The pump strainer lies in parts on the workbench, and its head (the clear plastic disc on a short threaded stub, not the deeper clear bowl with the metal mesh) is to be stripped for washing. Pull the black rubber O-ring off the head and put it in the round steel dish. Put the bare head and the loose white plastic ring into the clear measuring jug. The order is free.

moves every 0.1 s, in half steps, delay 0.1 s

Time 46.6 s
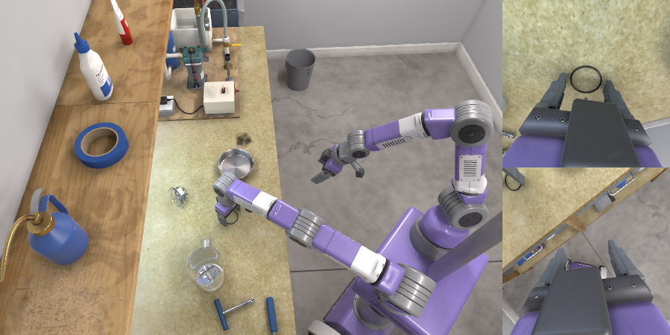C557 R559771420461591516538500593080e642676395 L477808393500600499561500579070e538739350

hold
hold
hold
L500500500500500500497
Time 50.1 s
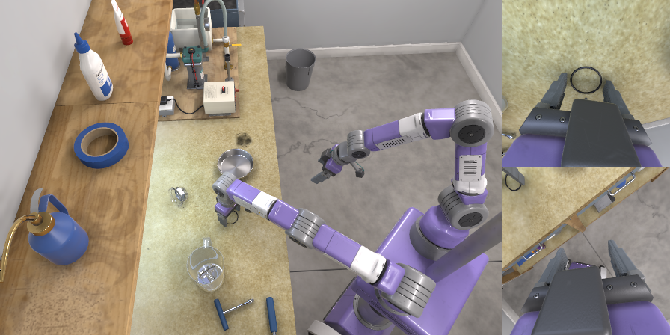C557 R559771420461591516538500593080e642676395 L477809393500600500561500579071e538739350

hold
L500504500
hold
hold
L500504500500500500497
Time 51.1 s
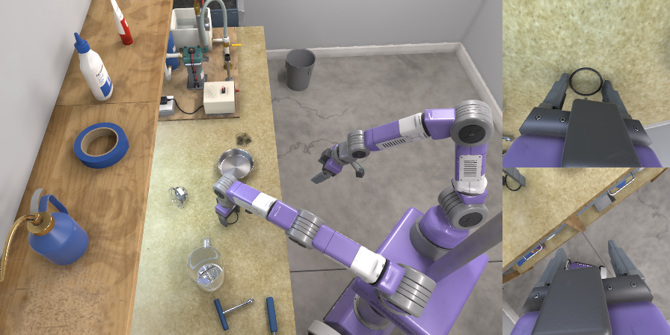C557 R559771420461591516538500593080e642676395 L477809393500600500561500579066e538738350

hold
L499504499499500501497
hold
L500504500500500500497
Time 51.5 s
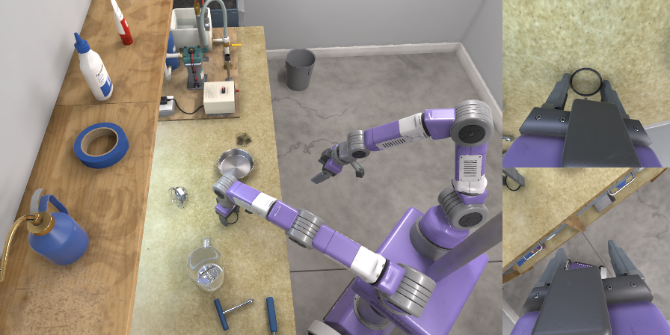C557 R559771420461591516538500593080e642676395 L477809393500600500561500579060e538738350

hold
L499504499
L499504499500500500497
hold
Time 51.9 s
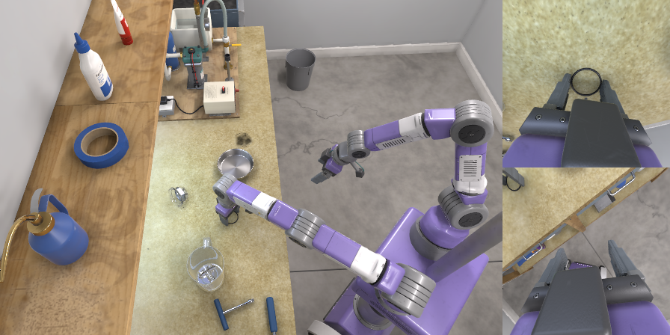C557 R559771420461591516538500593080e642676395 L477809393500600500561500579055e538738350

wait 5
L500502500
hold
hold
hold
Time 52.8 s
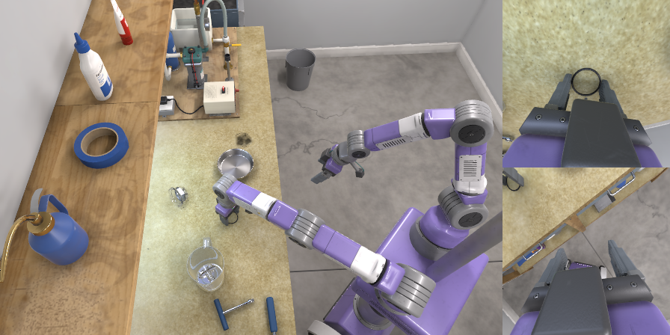C557 R559771420461591516538500593080e642676395 L477809393500600500561500579054e538738350

L500500500
L500498500
L499496501
L499492501
L500490500
L500488500
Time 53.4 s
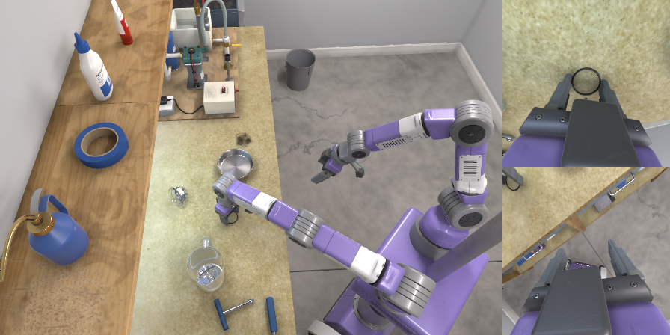C557 R559771420461591516538500593080e642676395 L477807393500600500561500579054e538738350

L500490500
L500490500
L500490500
hold
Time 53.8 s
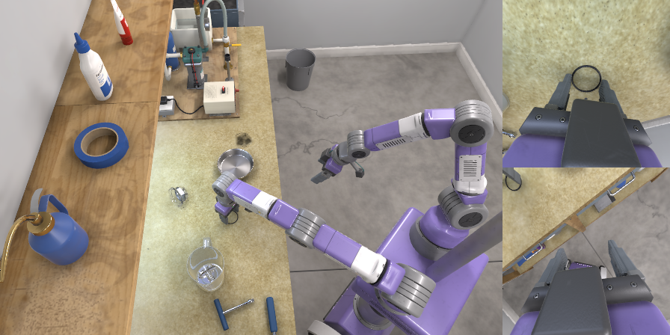C557 R559771420461591516538500593080e642676395 L477805393500600500561500579054e538737350

hold
hold
L507500510500500500495
L513500518
L517502525
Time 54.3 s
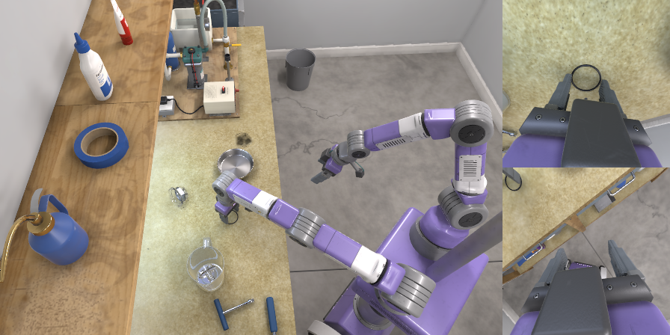C557 R559771420461591516538500593080e642676395 L478805395500600500561500579054e538736351

L517506525
L513510518500500500495
L506510508
L501512501500500500495
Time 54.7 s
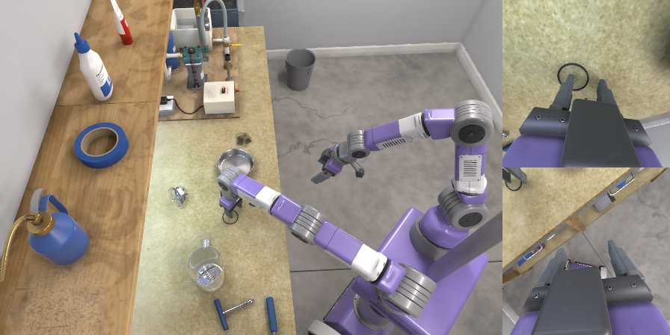C557 R559771420461591516538500593080e642676395 L481807399500600500561500579046e540737353

L500514500
L500512500500500500495
L500508500
L500504500500500500495
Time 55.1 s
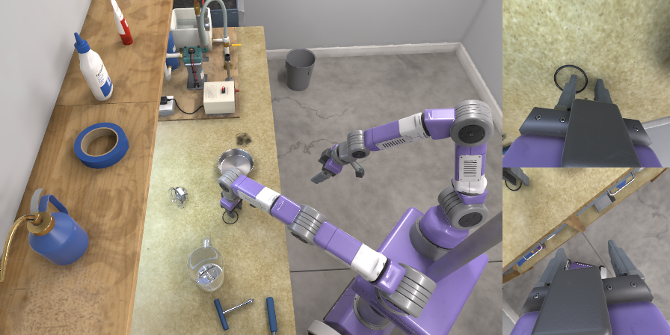C557 R559771420461591516538500593080e642676395 L481809399500600500561500579036e540738353

hold
L499504499500500500495
hold
hold
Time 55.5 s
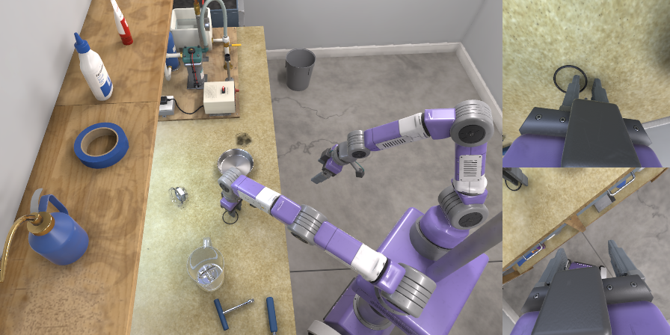C557 R559771420461591516538500593080e642676395 L481809399500600500561500579025e539738353

L500504500499500499495
hold
L500504500500500500495
hold
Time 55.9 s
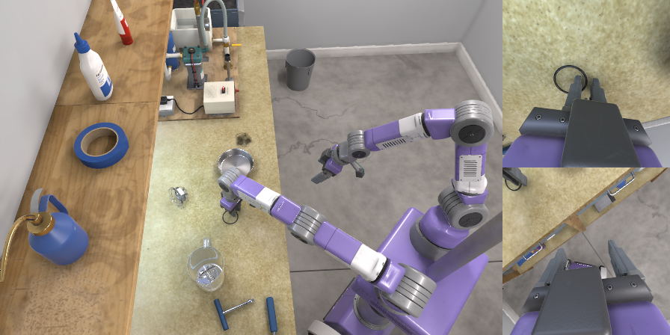C557 R559771420461591516538500593080e642676395 L481809399501600500561500579016e540739353

L500504500500500500495
hold
L499504499499500501497
hold
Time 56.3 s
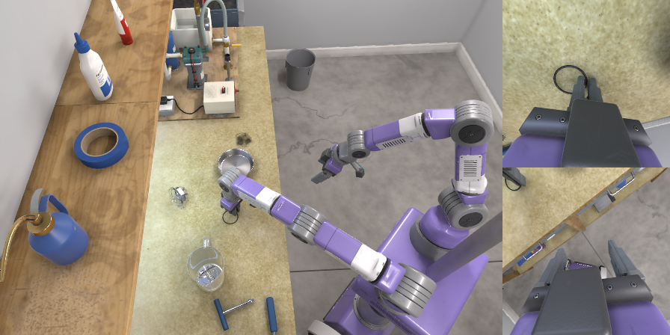C557 R559771420461591516538500593080e642676395 L481809399500600500561500579006e540739353

L500504500500500500497
hold
hold
L500504500500500500505
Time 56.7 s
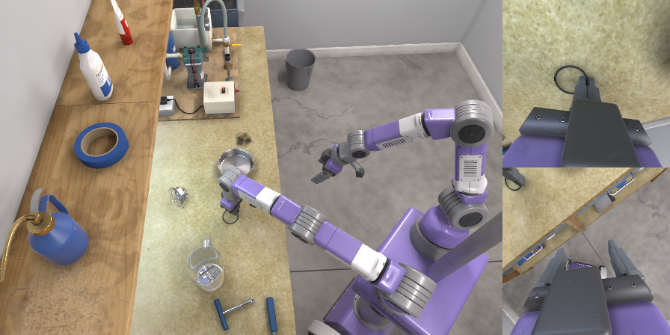C557 R559771420461591516538500593080e642676395 L481809399500600500561500579006e540738353

hold
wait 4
L500500500
L500498500
L500492500
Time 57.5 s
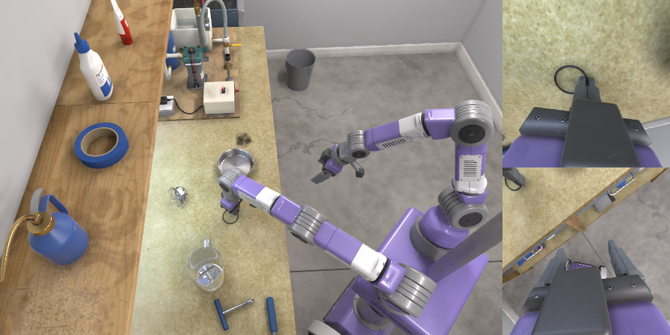C557 R559771420461591516538500593080e642676395 L481809399500600500561500579006e540738353

L500486500
L500482500
L500484500
L500486500
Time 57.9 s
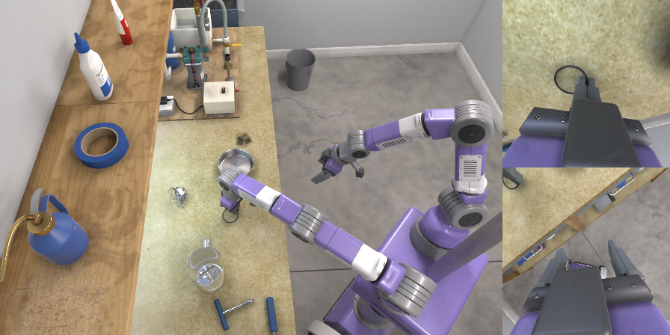C557 R559771420461591516538500593080e642676395 L481805399500600500561500579006e540736353

L500488500
hold
hold
hold
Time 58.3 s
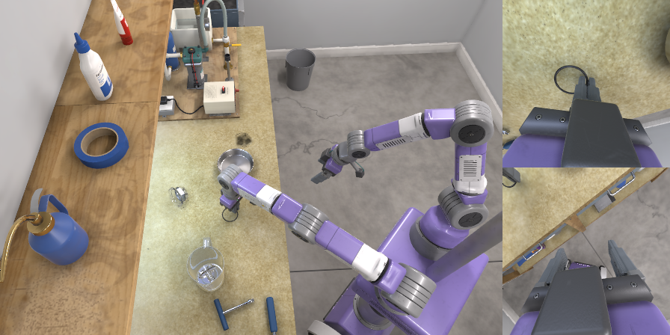C557 R559771420461591516538500593080e642676395 L481804399500600500561500579006e540736353

L500490508503502503500
L500478517506502508500
L500464528510504513500
L502460535513506515500
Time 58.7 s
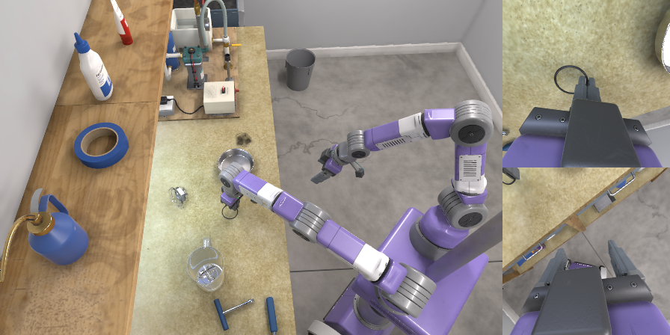C557 R559771420461591516538500593080e642676395 L481799403493600505563500578006e541729352

L502460541514506517500
L502466544514506517500
L502476544514506517500
L502486547513506515500
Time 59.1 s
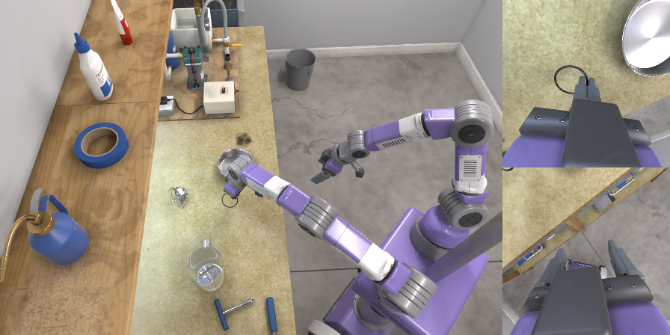C557 R559771420461591516538500593080e642676395 L482792413481597516566500575006e544720351

L502492549511506514500
L505496555511506511500
L505498558511506511500
L505498561511506511500
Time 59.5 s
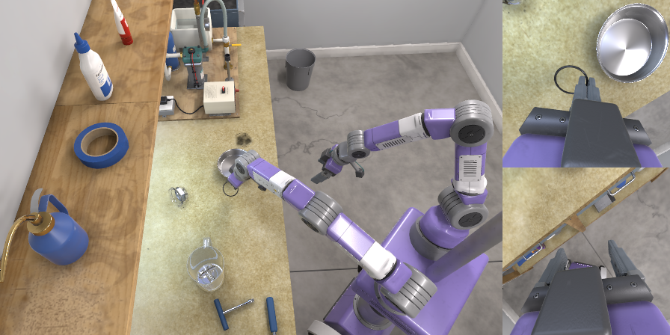C557 R559771420461591516538500593080e642676395 L483792425474593525569500572006e547720355

L505496564511506511500
L505498564511504511500
L505498561513504513500
L506498556513506513500
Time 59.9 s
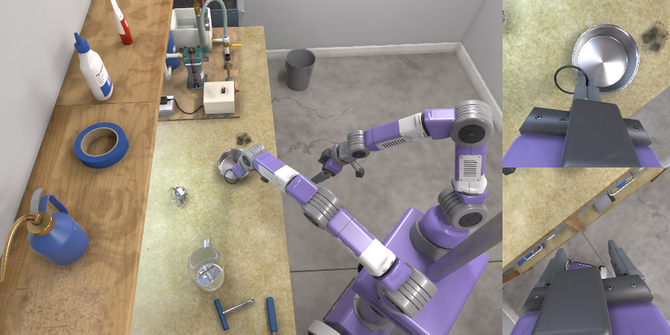C557 R559771420461591516538500593080e642676395 L484791436468589533571500570006e549724360

L506496551511506511500
L505498547511506511500
L505502538510506510500
L506510531507504507500
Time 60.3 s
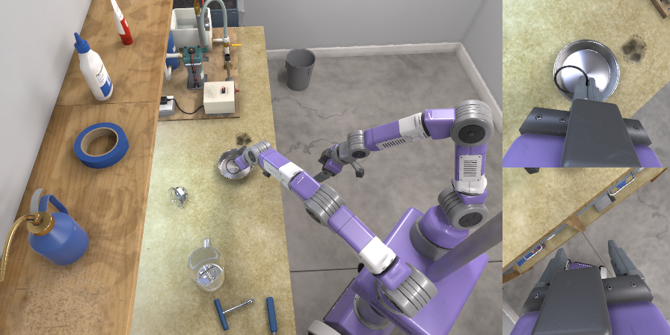C557 R559771420461591516538500593080e642676395 L485791447463583542575500566006e551727364

L505526524504502504500
L503544520503502503500
L502546513501502501500
L500534508
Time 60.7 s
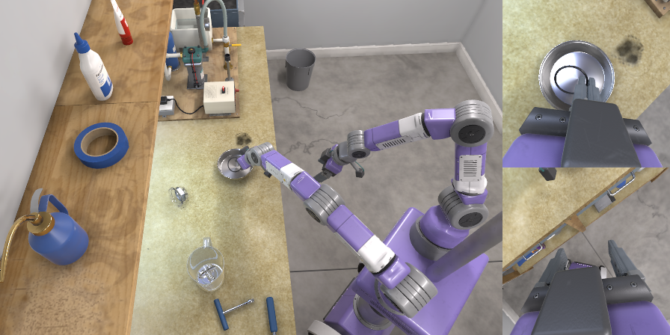C557 R559771420461591516538500593080e642676395 L486798451462581544576500565006e552733366

L501518504
hold
hold
L500500500500500500516
hold
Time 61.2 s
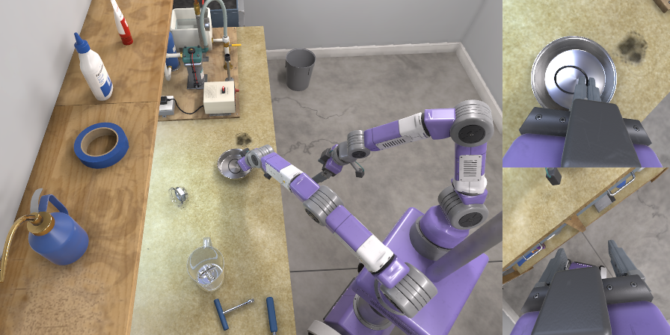C557 R559771420461591516538500593080e642676395 L486801451462581544576500565006e552735367

hold
hold
hold
hold
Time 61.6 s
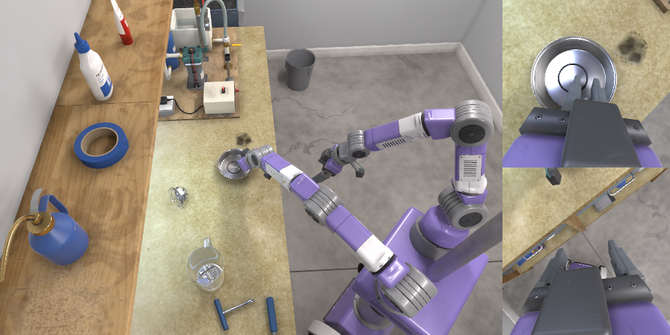C557 R559771420461591516538500593080e642676395 L486801451462581544576500565022e552735367

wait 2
L501498499
L503484494
L507466490499500499505
L513446484497500497500
L518436479497500497510
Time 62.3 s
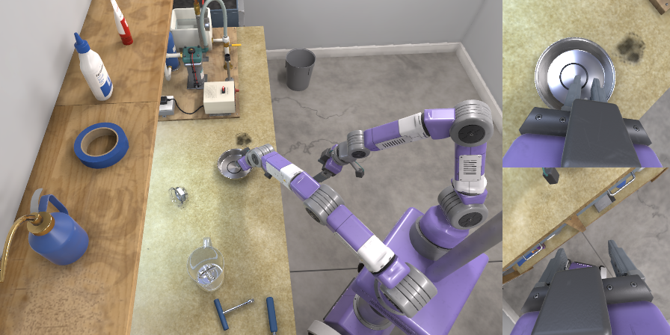C557 R559771420461591516538500593080e642676395 L487796450462582543576500565022e553728365

L518438473496500496500
L519446469494500494507
L521452464493498493500
L522454460491496492507
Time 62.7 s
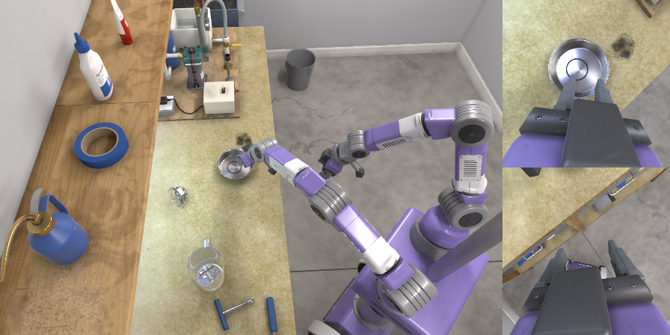C557 R559771420461591516538500593080e642676395 L492782443465585540575500566039e554714359

L523456456491496492500
L525456452491496492507
L523458447491496492500
L522460443491496492507
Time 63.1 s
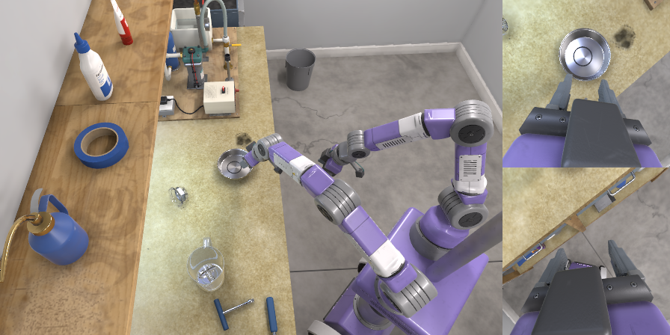C557 R559771420461591516538500593080e642676395 L497772432469589534573500568053e557703352

L522464437491496492500
L522466435491496492507
L523470430491496492500
L525472426491496492507
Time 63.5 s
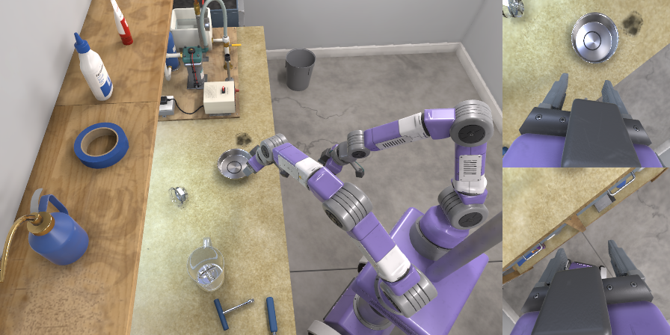C557 R559771420461591516538500593080e642676395 L501766420473592528572500570067e560693343

L524474423491496492500
L524478418491496492507
L523484413491496492500
L523488413491496492504
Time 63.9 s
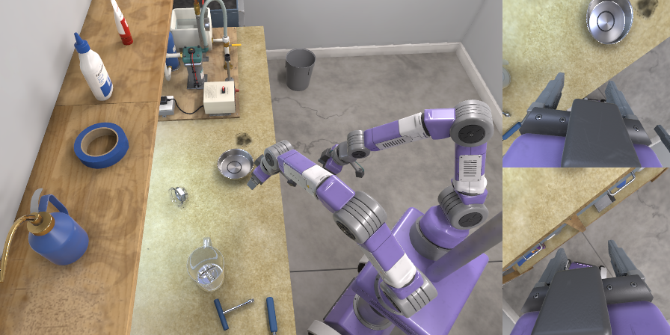C557 R559771420461591516538500593080e642676396 L507760401478595521569500572081e564685330

L519492426493496493500
L513496446494496494500
L508500472
hold
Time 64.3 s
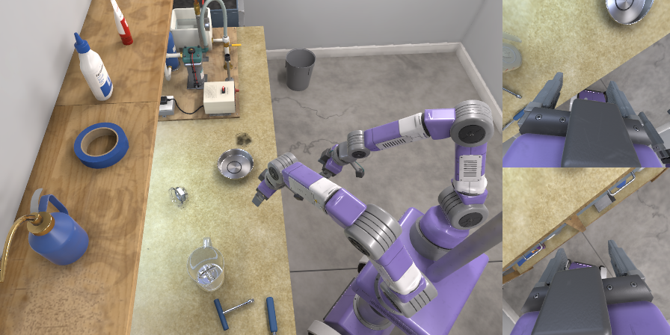C557 R559771420461591516538500593080e642676396 L510759389481597518567500574085e566681322

hold
hold
hold
hold
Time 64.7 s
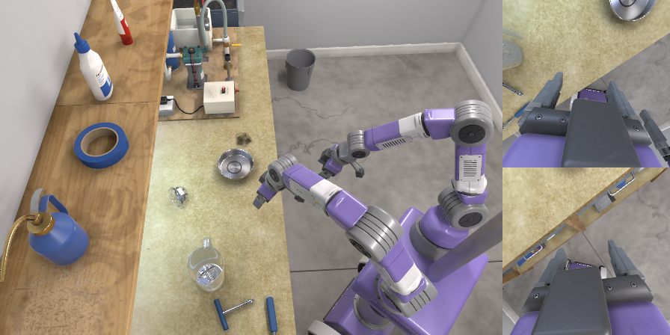C557 R559771420461591516538500593080e642676395 L510759389481597517567500574085e566681322

L500500500
hold
hold
hold
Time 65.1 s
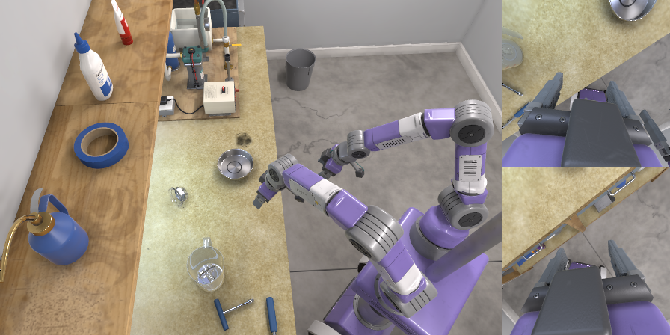C557 R559771420461591516538500593080e642676395 L510759389481597517567500574085e566681322

hold
hold
hold
hold
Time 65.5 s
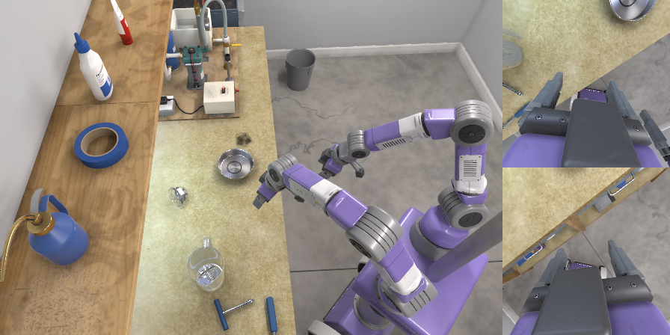C557 R559771420461591516538500593080e642676395 L510759389481597517567500574085e566681322

done
